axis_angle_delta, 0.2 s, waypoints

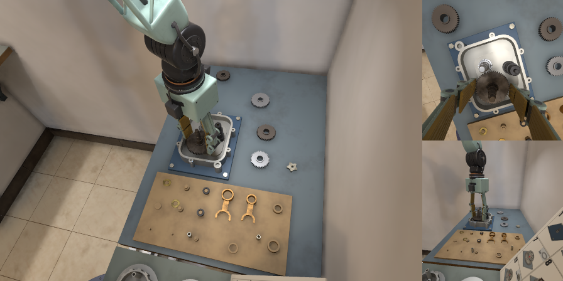R 608 -315 67, 0 0 -100, -43 -90 0, 80. Camera 213 -510 733, 50 20 -84, 23 -97 -10

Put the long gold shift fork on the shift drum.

position: 0.0 0.0 0.1; rotation: -0.46 -0.89 0.05 0.1; gripper: 8.6
